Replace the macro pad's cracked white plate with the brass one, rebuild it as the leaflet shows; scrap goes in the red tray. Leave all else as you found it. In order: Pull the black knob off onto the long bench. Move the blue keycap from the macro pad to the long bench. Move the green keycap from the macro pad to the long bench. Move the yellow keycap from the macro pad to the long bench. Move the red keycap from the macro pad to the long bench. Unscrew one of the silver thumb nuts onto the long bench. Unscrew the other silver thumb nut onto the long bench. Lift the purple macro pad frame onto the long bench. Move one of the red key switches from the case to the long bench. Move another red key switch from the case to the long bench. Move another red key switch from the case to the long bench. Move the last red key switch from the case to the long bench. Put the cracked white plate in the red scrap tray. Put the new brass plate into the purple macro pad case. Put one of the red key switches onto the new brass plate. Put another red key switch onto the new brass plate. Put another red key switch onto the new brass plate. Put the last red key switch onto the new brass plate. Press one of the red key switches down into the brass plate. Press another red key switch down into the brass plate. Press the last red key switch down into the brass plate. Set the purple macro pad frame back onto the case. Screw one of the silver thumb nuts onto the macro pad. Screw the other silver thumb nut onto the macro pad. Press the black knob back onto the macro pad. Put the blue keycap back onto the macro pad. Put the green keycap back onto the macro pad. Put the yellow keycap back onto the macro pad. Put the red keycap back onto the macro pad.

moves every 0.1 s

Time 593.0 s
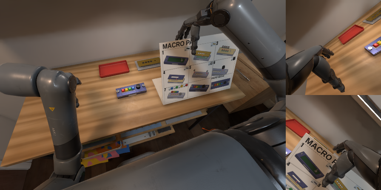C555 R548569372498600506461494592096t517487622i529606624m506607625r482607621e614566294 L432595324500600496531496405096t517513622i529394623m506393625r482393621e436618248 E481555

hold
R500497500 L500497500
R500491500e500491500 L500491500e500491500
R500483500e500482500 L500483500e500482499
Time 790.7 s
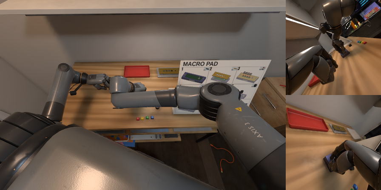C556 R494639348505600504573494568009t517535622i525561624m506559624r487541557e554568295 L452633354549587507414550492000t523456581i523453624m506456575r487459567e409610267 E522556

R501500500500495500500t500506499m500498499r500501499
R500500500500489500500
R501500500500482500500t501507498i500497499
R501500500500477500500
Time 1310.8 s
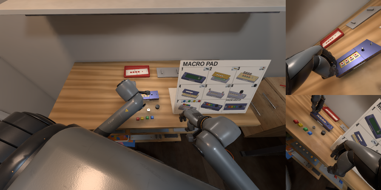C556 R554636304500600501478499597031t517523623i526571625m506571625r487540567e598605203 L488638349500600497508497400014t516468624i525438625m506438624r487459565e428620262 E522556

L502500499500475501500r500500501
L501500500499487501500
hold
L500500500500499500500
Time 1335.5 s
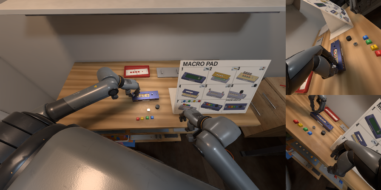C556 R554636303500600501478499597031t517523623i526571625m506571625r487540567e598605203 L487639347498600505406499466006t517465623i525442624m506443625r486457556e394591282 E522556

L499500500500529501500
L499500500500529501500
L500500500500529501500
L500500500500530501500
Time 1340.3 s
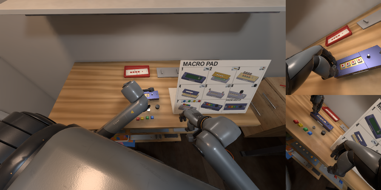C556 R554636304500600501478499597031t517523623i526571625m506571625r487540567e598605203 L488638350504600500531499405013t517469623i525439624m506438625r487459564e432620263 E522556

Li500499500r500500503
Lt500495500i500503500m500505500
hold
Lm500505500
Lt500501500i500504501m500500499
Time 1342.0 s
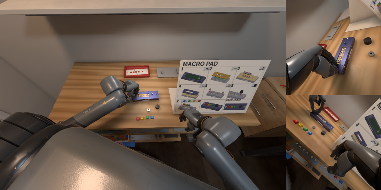C556 R554636304500600501478499597031t517523623i526571625m506571625r487540567e598605203 L488639347499600502441501419007t517465623i525441624m506442625r487459560e402604270 E522556

L500500501501529500500
L499500501501529500500
L499500501501529501500r500499499
L500499501501529501500
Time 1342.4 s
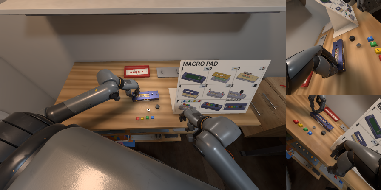C556 R554636304500600501478499597031t517523623i526571625m506571625r487540567e598605203 L487639347499600504410501456007t517465623i525441624m506442625r487458557e394592280 E522556

L500499501501529501500
L499500501501530501500
L499500501501530501500
L500499501501529501500
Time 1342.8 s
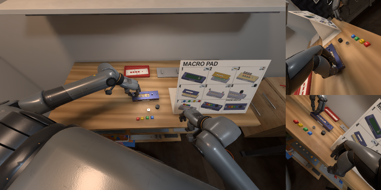C556 R554636304500600501478499597031t517523623i526571625m506571625r487540567e598605203 L486639347499600506400499498007t517465623i525441624m506442625r486457556e392583291 E522556

L500499501501529501500
L500500501501530501500
L500500501501530501500
L500499500501530502500
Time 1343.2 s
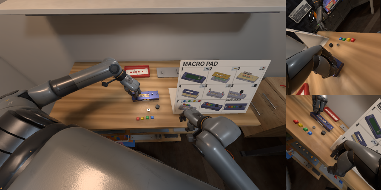C556 R554636304500600501478499597031t517523623i526571625m506571625r487540567e598605203 L485639347501600508408498540007t517465623i525441624m506442625r486457556e397582300 E522556

L500499500501530502500
L500499501501529501500
L500499500501529501500
L500499500501529502500
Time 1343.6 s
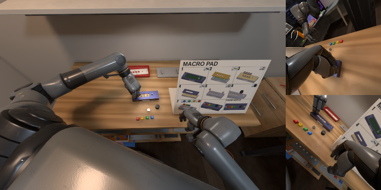C556 R554636303500600501478499597031t517523623i526571625m506571625r487540567e598605203 L484639347503599510434495575007t517465623i525441624m506442625r486457556e404583308 E522556

L500500500501526502500
L500500501500520501500
L500499500500512500500
hold
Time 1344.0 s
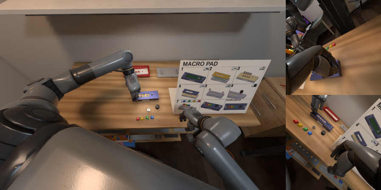C556 R554636304500600501478499597031t517523623i526571625m506571625r487540567e598605203 L484639348505599509460494591006t517465623i525441624m506442625r486457556e410583314 E522556

hold
Lt500494498i500503499m500503499
Lt500498500i500501500m500501500
Lt500501500i500499500m500499500
Lt500501500i500498500m500499500
Lt500502500i500498500m500498500
Li500498500
Lm500498500
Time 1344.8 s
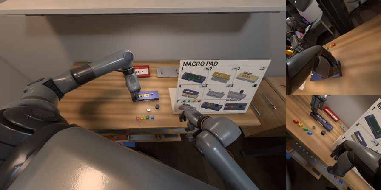C556 R554636304500600501478499597031t517523623i526571625m506571625r487540567e598605203 L484639348505599509460494591012t517468624i525438625m506440625r486457556e410583314 E522556

Li500500499
L500500500500498500500i500501500
L500500500500490500500
L500500500499479499500m500499500r500501503
L500500499499467498500r500502506
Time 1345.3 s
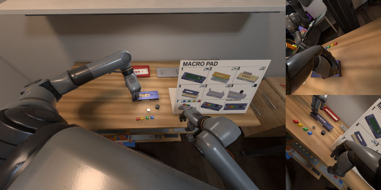C556 R554636303500600501478499597031t517523623i526571625m506571625r487540567e598605203 L484639348504600509446494584012t517468624i525439625m506439625r486458557e407583311 E522556

L499500498498459498500
L499500499498456498500i500499500r500501504
L500500499498455497500
L501500499498454497500r500500501
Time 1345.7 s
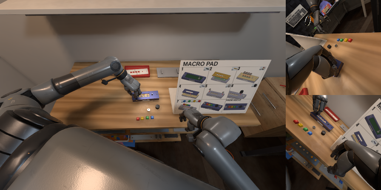C556 R554636304500600501478499597031t517523623i526571625m506571625r487540567e598605203 L485639347501600508410497544013t517468624i525438625m506438625r487460562e397582299 E522556

L500500499498454498500r500500502
L501500500499454498500r500500503e487506466
L502500500499455497500e496521462
L502500499499455497500i500501500e507536458
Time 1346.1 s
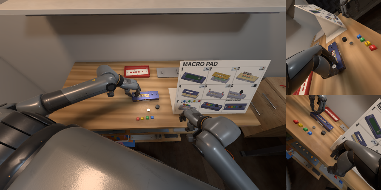C556 R554636304500600501478499597031t517523623i526571625m506571625r487540567e598605203 L487639347500600504405501470013t517468624i525438625m506438625r487460565e391586285 E522556

L501500499499454497500r500500501e519546457
L501500500499454498500e530549459
L502500500499454498500e539546465
L502500500499454499500
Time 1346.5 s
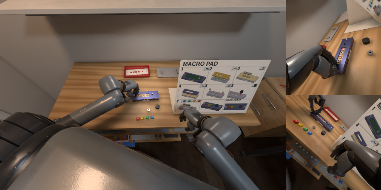C556 R554636304500600501478499597031t517523623i526571625m506571625r487540567e598605203 L488639348502600502444503417014t516468624i525438625m506438625r487460566e403604268 E522556

L502501500498454499500
L501501500498454499500
L501500500498456499500
L502500500499464499500
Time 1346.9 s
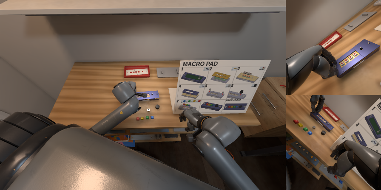C556 R554636304500600501478499597031t517523623i526571625m506571625r487540567e598605203 L488639349504600501508500400013t517468624i525438625m506438625r487460566e423618262 E522556

L502500500499475500500e529510504
L501500500499487500500
hold
hold
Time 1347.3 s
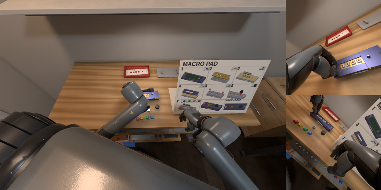C556 R554636304500600501478499597031t517523623i526571625m506571625r487540567e598605203 L488639350505600501531499405013t517468624i525438625m506438625r487460566e431620263 E522556

hold
Lt500495500i500504500m500504500
Lt500494500i500505500m500506500
Lt500494500i499505500
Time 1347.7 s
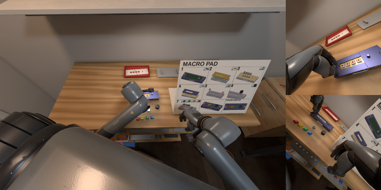C556 R554636304500600501478499597031t517523623i526571625m506571625r487540567e598605203 L488638350504600501531499405009t517466625i525441625m506441626r487460566e431620263 E522556

Lt500497499i500501500m500502499
Lt501493498i500503499m500503498
Lt501489496i500504498m500505497r500500497
L500501500500501500500t501488496i500505498
L500500500501506501500r500500497
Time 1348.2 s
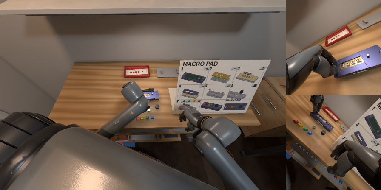C556 R554636304500600501478499597031t517523623i526571625m506571625r487540567e598605203 L488639350504600501529499404007t517465624i525442625m506441625r487460564e431620263 E522556

L499500500501513501500r500500497
L499500500501521501500r500500497
L499500500501527501500
L499500500501529501500r500500497
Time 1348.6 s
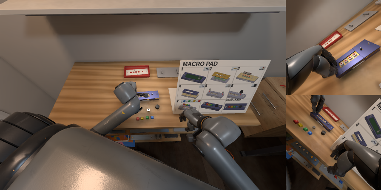C556 R554636304500600501478499597031t517523623i526571625m506571625r487540567e598605203 L489639349503600501497501400007t517465624i525442625m506441625r487460561e422617263 E522556

L499500500501529501500
L499500500501529501500
L499500500502530501500t500490497r500499498
L499500500502530501500
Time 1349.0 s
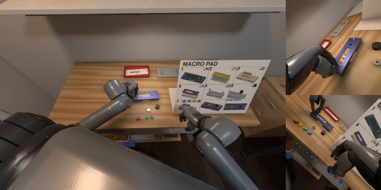C556 R554636304500600501478499597031t517523623i526571625m506571625r487540567e598605203 L488639348501600502460502408007t517465624i525442625m506441625r487459558e409610265 E522556

L499500501501530501500
L499500501501529502500r500499499
L499500501502529502500
L499500500502530501500
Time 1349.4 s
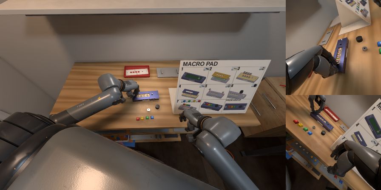C556 R554636304500600501478499597031t517523623i526571625m506571625r487540567e598605203 L488639347499600504425502433007t517465624i525442625m506441625r487458557e397599273 E522556

L499500501501530501500
L499500501501529501500
L500500501501529501500
L500500501501529501500
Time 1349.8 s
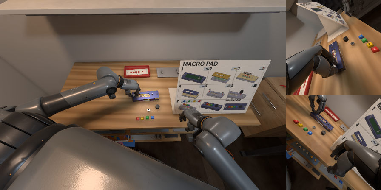C556 R554636304500600501478499597031t517523623i526571625m506571625r487540567e598605203 L487639346500600506403501476007t517465624i525442625m506441625r487458557e391585285 E522556

L500499501501530501500
L500499501501530502500
L500499501501529502500
L500499501501529501500
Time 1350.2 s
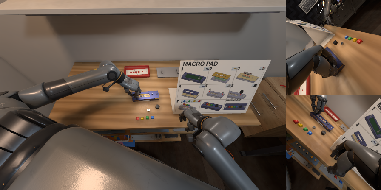C556 R554636304500600501478499597031t517523623i526571625m506571625r487540567e598605203 L486639346500600508401499514007t517465624i525442625m506441625r487458557e393579296 E522556

L500499501501530501500
L500499501501530501500
L501499501501530501500
L501499500501530502500
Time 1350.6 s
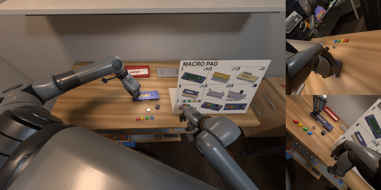C556 R554636304500600501478499597031t517523623i526571625m506571625r487540567e598605203 L484639347503600509419496559007t517465624i525442625m506441625r487458557e399580304 E522556

L501499500502530502500
L501499500501530501500
L501499500501528501500
L501499500501523501500
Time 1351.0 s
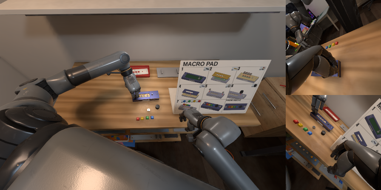C556 R554636303500600501478499597031t517523623i526571625m506571625r487540567e598605203 L484639347505599510447494584007t517465624i524442625m506441625r487458557e406581311 E522556

L501499500501516501500
L501499500500509501500
hold
hold
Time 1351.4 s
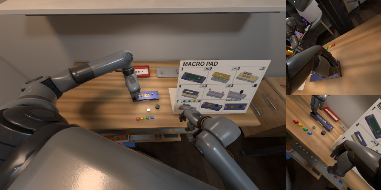C556 R554636303500600501478499597031t517523623i526571625m506571625r487540567e598605203 L484639348505599510460493592007t517465624i524442625m506441625r487458557e409582314 E522556

Lt499493498i500503499m500504498
Lt500498500i500501500m500501500
Lt500501500i500499500m500499500
Lt500501500i500498500m500498500
L501500500t500501500i500498500m500498500
Lt500502500i500497500m500497500
Lt500502499i500498500
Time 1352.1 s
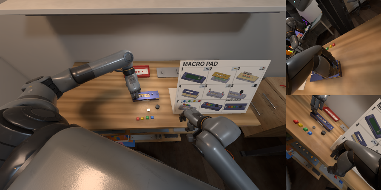C556 R554636304500600501478499597031t517523623i526571625m506571625r487540567e598605203 L484639348505599510460493592012t517468624i525439625m506439625r487458557e410582314 E522556

hold
hold
Lr500501503
L500500500500498500500t500499500m500501499r500502506
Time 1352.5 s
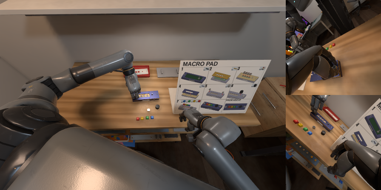C556 R554636304500600501478499597031t517523623i526571625m506571625r487540567e598605203 L484639348505599510460493591015t517469623i525438625m506437625r487458558e410582314 E522556

L499500500500490499500r500502507
L499500499499479499500r500501506
L499500499498467498500r500500504
L499500499498459498500r500500503
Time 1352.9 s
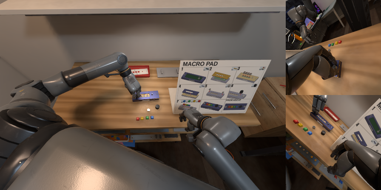C556 R554636303500600501478499597031t517523623i526571625m506571625r487540567e598605203 L484639347503600509429496571014t517468623i525438625m506438624r487460565e404582309 E522556

L500500499498455497500
L500500499498454497500
L500500499498454497500
L500501499498455497500
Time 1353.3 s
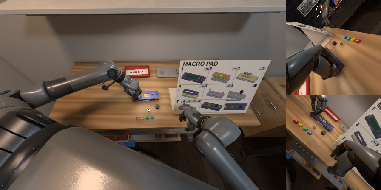C556 R554636304500600501478499597031t517523623i526571625m506571625r487540567e598605203 L485639347501600508402499519014t517468623i525438625m506438624r487460566e393579297 E522556

L500501499498455497500
L501500498499455497500e494521463
L502499498499455497500e506540457
L502499500499454497500e519551454
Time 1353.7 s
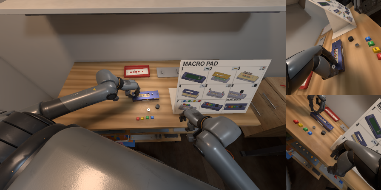C556 R554636304500600501478499597031t517523623i526571625m506571625r487540567e598605203 L487639346501600504415503448014t517468623i525438625m506438624r487460566e391587282 E522556

L501500501499453498500
L501500500498453498500
L501500500498454498500
L502500500498454498500
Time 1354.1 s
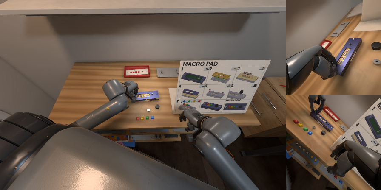C556 R554636304500600501478499597031t517523623i526571625m506571625r487540567e598605203 L488639348503600502467503406014t517469623i525438625m506438624r487460566e406607266 E522556

L502501501498454498500
L502500501498456499500
L501500501499464499500
L501500501499475500500
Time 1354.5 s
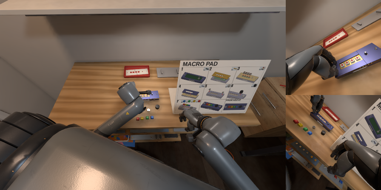C556 R554636304500600501478499597031t517523623i526571625m506571625r487540567e598605203 L488639349505600502524500403014t517469623i525438625m506438624r487460566e426619262 E522556

L500500500499487500500
L500500500
Le498500503
hold
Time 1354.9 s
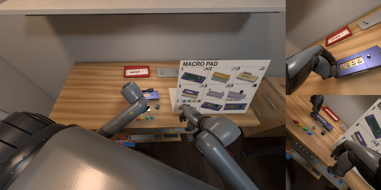C556 R554636304500600501478499597031t517523623i526571625m506571625r487540567e598605203 L488639350505600502531500405014t517469623i525438625m506438624r487460566e430620263 E522556

hold
hold
L500499499
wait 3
Lt500496500i500505500m500504500
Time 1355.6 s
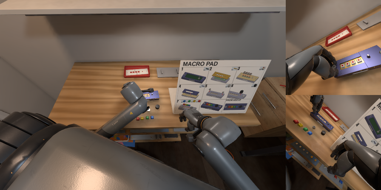C556 R554636304500600501478499597031t517523623i526571625m506571625r487540567e598605203 L488638349505600501531500405014t517469623i525438625m506438624r487460566e430620263 E522556

hold
Lt500496500i499506500m500504500
Lt500499500i500502500m500501500
Lt500495499i500503499m500502499r500500499
Lt501491497i500505498m500503498r500500497
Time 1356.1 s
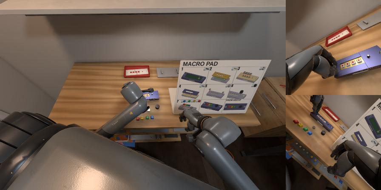C556 R554636304500600501478499597031t517523623i526571625m506571625r487540567e598605203 L488638350505600502531500405010t517467624i525441626m506441625r487460566e430620263 E522556

L500501499500503501500
L499501499501509501500t501490497i499507498m500505498r500500497
L499500500501516501500r500500497
L499500500501523501500r500500497
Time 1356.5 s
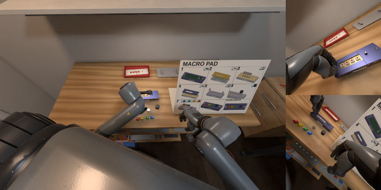C556 R554636304500600501478499597031t517523623i526571625m506571625r487540567e598605203 L488639349504600502519501402007t517465623i525441625m506441624r487460563e426619263 E522556

L499500500501528501500r500500497
L499500500501529502500
L499500500502529502500r500499497
L499500500502530501500
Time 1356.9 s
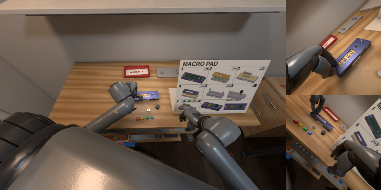C556 R554636304500600501478499597031t517523623i526571625m506571625r487540567e598605203 L488639348502600502477503403007t518465623i524442625m506442624r487460559e413612264 E522556

L499500500501530501500
L499500500501530501500t499491497r500499499
L499500500502529502500
L499500500502529502500
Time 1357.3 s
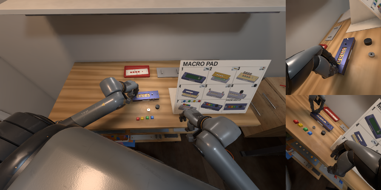C556 R554636304500600501478499597031t517523623i526571625m506571625r487540567e598605203 L488639347501600503442503419006t518465623i524442625m506442624r487459558e400602270 E522556

L499500500501530501500r500499499
L499500500501530501500
L499500501502529501500
L499500501502529502500
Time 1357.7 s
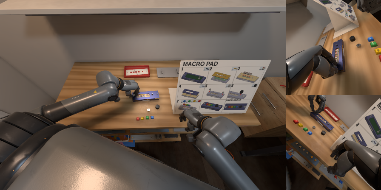C556 R554636303500600501478499597031t517523623i526571625m506571625r487540567e598605203 L487639346501600506411503455006t517465623i524442625m506442624r486457557e391588281 E522556

L500500501501529502500
L500500501501529502500
L499500501501530501500
L499500501501530501500
